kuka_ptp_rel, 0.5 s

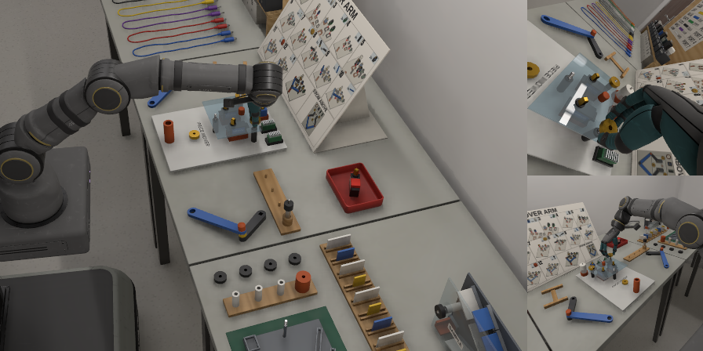R joints 2 44 -6 50 41 87 -93, 574 66 77, 0 0 -100, 10 100 0, 19, tips 13 22 105, 18 53 105, 4 54 105. Torso joints 347. Camera 353 -1159 1134, 14 69 -71, 99 -16 4

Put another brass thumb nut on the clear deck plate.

PTP_REL {A1 -0.02, A2 -0.17, A3 0.09, A4 1.40, A5 -0.02, A6 -0.97, A7 -0.76}
GRIP(3.9)
